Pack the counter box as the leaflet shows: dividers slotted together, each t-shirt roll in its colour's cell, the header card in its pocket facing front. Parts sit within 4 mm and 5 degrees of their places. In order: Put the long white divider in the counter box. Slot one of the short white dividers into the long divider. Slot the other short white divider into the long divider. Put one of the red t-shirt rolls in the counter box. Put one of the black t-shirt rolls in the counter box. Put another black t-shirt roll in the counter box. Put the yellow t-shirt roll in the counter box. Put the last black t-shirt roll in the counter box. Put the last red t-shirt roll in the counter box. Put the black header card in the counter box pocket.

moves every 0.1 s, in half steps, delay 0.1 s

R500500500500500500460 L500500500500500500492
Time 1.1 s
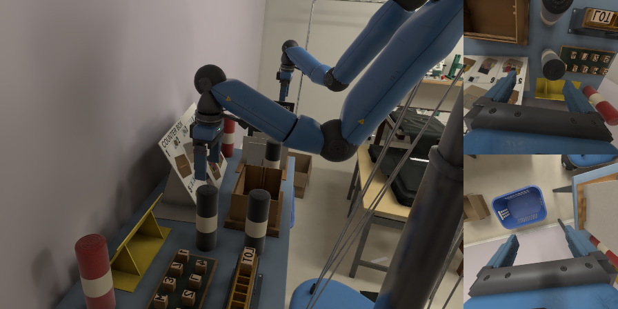C526 R569596620500600500472500404094e607555552 L491596430500600500473500404094e565563412

R498492499500500500460 L496500495
R496482499501500502460 L490500488501498502500
R482472495501500504500 L480500477501498504500
R462466491502498506500 L468502464502496508500
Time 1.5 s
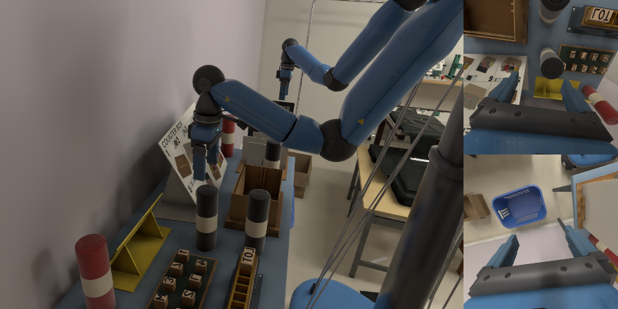C526 R568594620499600500472500404094e607555552 L490596428499600500473500404086e565563412

R438468488502498508500 L455504449504494511500
R415474482504498511500 L444506434502492514500
R399478477503496516500 L435506424503488518500
R394482474503496516460 L429504419505486522500
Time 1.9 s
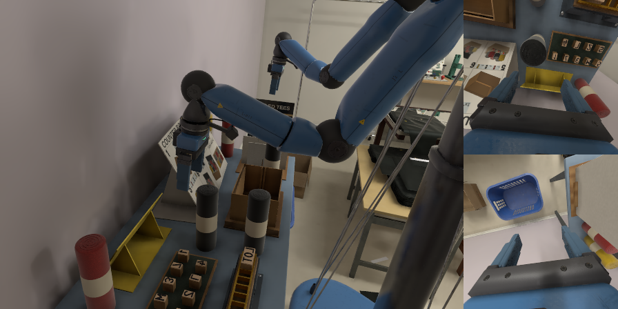C526 R553588617492600502474500403074e602553552 L479597416490599502478500402086e562561408

R400484466505496517469 L429506417503486524500
R408486453506496519500 L429508417504486526500
R430486436503496518500 L427506420502486527500
R455480422503496516500 L425502419502484527500
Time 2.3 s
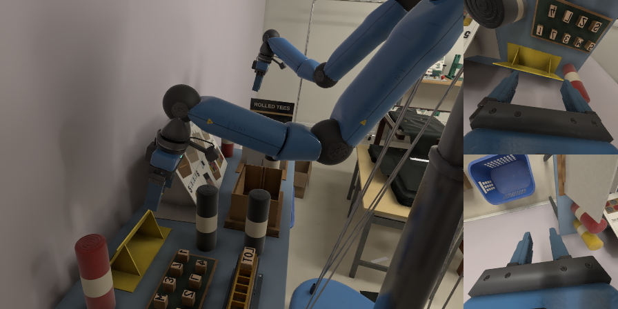C526 R532585608480598505477500403036e595552549 L463599398473596504489501401086e558560401

R483480411503496516500 L429502417501484525500
R507482406503498516500 L433502418501486523500
R522482401502498512500 L439502425498488521500
R528480399500498506500 L445502435500490519500
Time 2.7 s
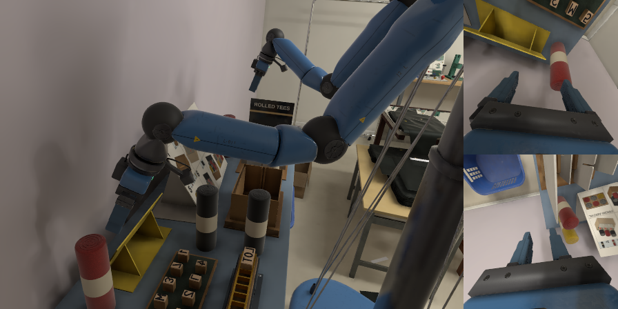C526 R529580588468595507479500402036e599559537 L448600380457590501500501400086e552556395

R531484398 L452500448500492515500
R536490399 L460500460499494511500
R536500401 L472502471498496507500
R533512402 L481500481
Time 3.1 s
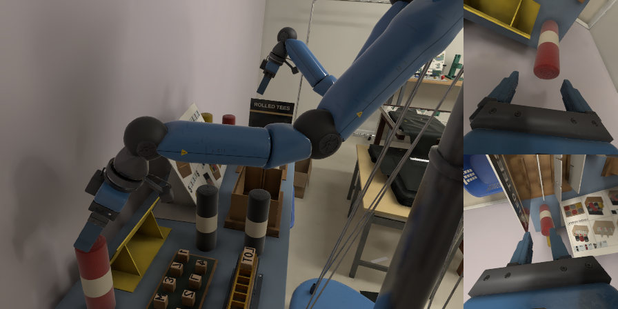C526 R536577566466594507479500402036e608566524 L438601369448586498505501400086e547551390

R528532414 L491500490499500502500
R523554432 L497498497
R515578454
R509594474
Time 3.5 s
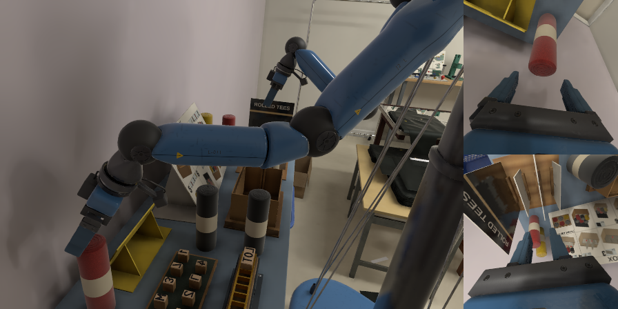C526 R541586548467594507479500402036e621570513 L436601367447585497505500400086e545549389

R505596488
R503588495
R502574499
R501558502
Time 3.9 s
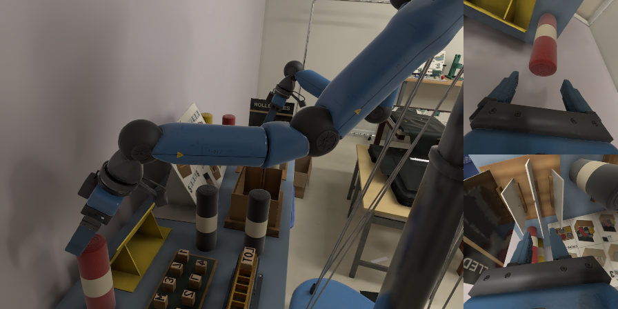C526 R542606546467594507480500402036e630571508 L436601367447585497505500400086e545549389

R502542501
R502528499
R500516500
R500506500
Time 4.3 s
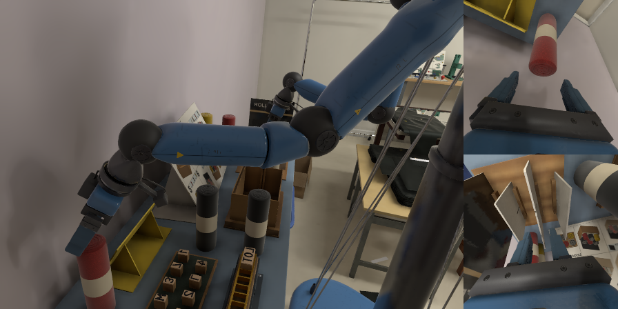C526 R542615546467594507480500402036e632571507 L436601367447585497505500400086e545549389

hold
hold
R500500500
R500508500
R500518500
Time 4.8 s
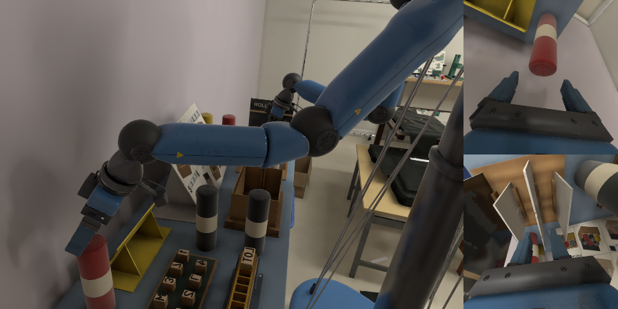C526 R542615546467594507480500402036e633571507 L436601367447585497505500400086e545549389

R502534499
R502546499
R501550502
R500544500
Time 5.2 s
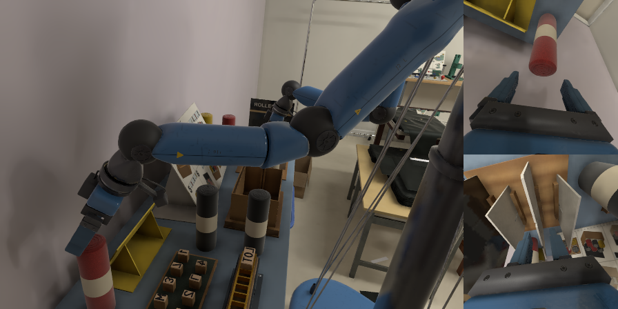C526 R542624546467594507480500402036e633571506 L436601367447585497505500400086e545549389

R500530500
R500520500501500502464
hold
R500504500
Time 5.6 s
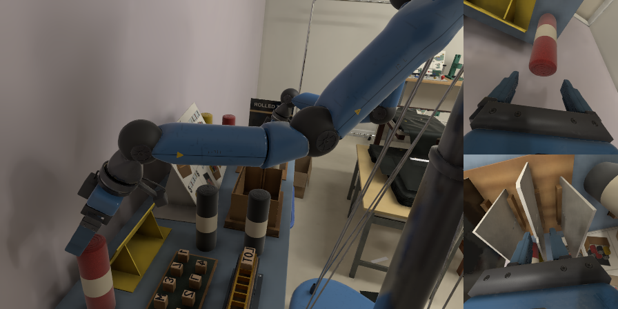C526 R542630546466594507480500402036e633571506 L436601367447585497505500400086e545549389

hold
hold
hold
hold
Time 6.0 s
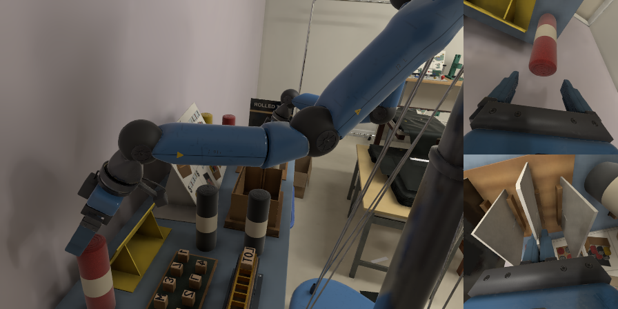C526 R542630546466594507480500402007e633571506 L436601367447585497505500400086e545549389

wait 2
R500488500
R500476500
R502462499
R501448498499498498500
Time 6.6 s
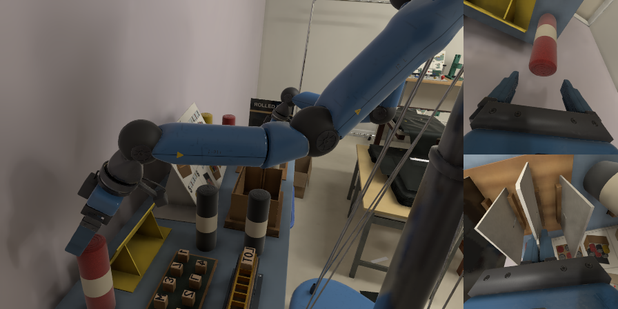C526 R542628546466594507480500402006e633571506 L436601367447585497505500400086e545549389

R499428498499490498500
R499412496500480500500
R496404495500472500500
R493400490500468500500
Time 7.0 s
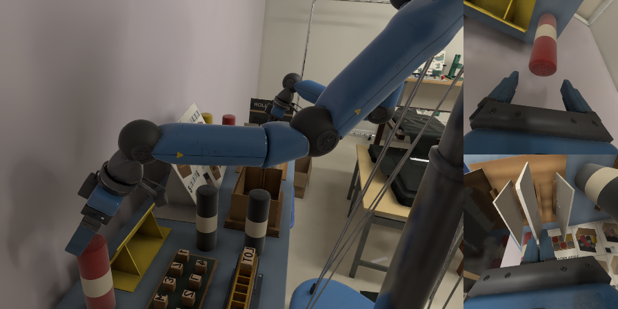C526 R542613546466594504487500401006e632571507 L436601367447585497505500400086e545549389

R484406476500466500500
R476420461499466498500
R467444447499466498500
R459464435500464500500
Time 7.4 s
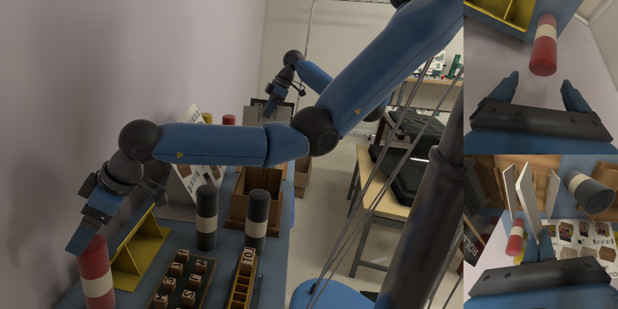C526 R539593541466594496512500401006e624570511 L436601367447585497505500400086e545549389

R457484429500464500500
R457496429498464501500
R457502429498464501500
R459504429498464501500
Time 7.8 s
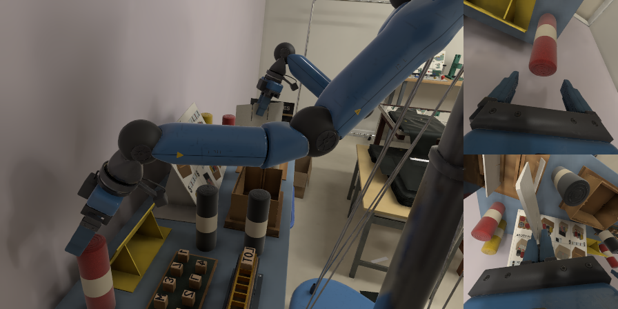C526 R530588526469594487538500408006e616569512 L436601367447585497505500400086e545549389

R460506431500466500500
R460506431500466500500
R462506430498464501500
R466506429498464501500
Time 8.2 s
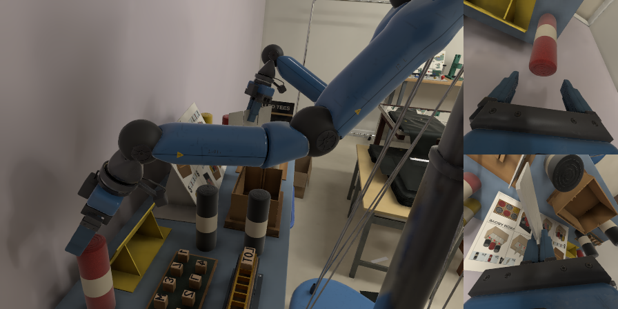C526 R521590510474594480561500421006e608568511 L436601367447585497505500400086e545549389

R475506424501466502500
R485506419501466502500
R503506415498464501500
R519504413498464501500
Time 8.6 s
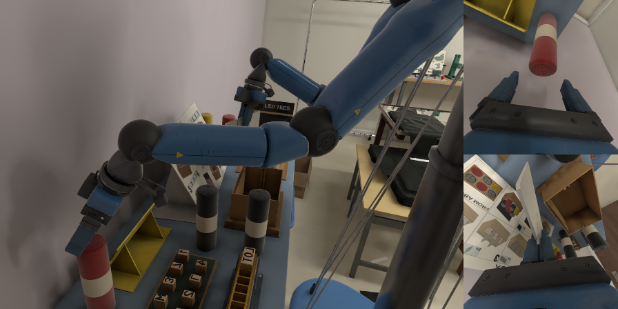C526 R515591493480594473580500440006e601566508 L436601367447585497505500400086e545549389

R536504414500466500500
R550508418500468500500
R554512429498472501500
R549518441498476499500
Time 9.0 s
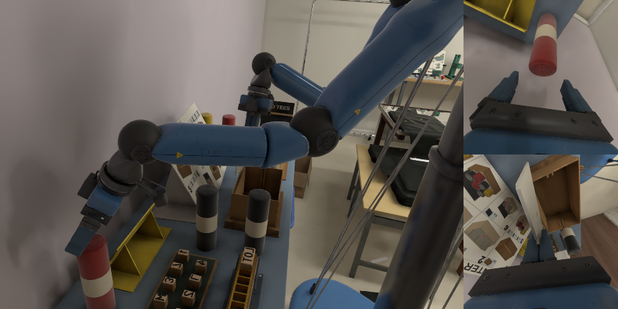C526 R522593475487594469593501463006e603566503 L436601367447585497505500400086e545549389

R536522455499482498500
R524526468500486500500
R513524481500490500500
R506520494
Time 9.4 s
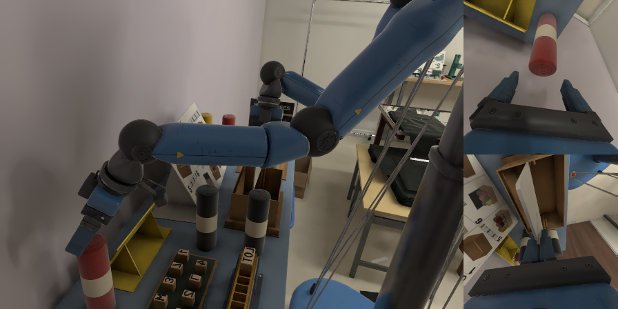C526 R530598464492594467597500477006e608568502 L436601367447585497505500400086e545549389

R504510499
R502502501
hold
hold
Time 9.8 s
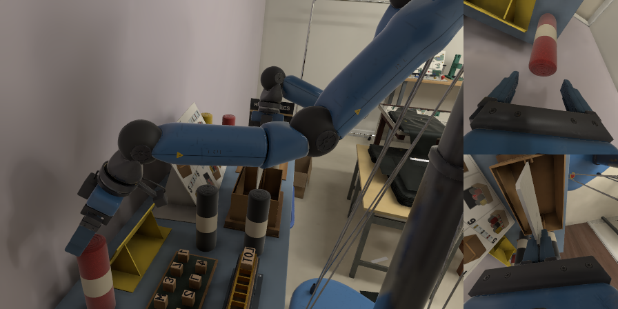C526 R531600463493594467598500479006e609568502 L436601367447585497505500400086e545549389

R500500500
R500504500
R500508500
R500510500
R501512502
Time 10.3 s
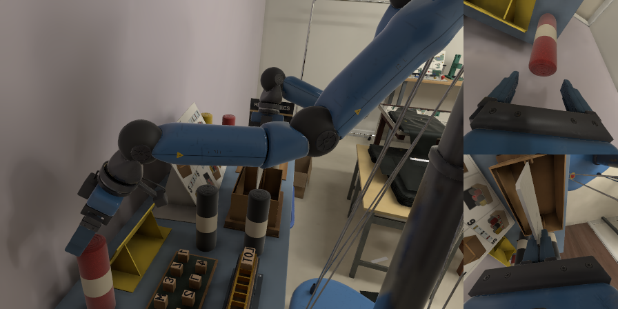C526 R531601463493594467598500479006e610568502 L436601367447585497505500400086e545549389

R502514501
R500512500
R500510500501500502500
R501510502
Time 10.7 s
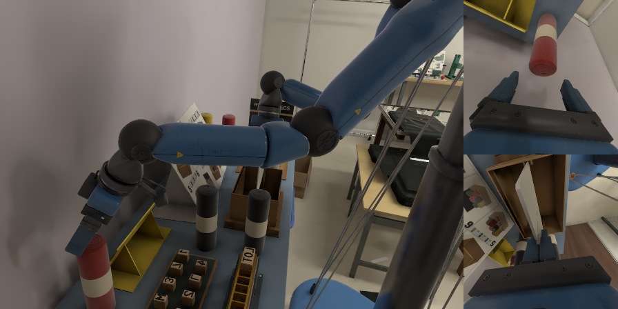C526 R531604463493594467598500479006e610568502 L436601367447585497505500400086e545549389

R501510502
R501512502
R501510502
hold
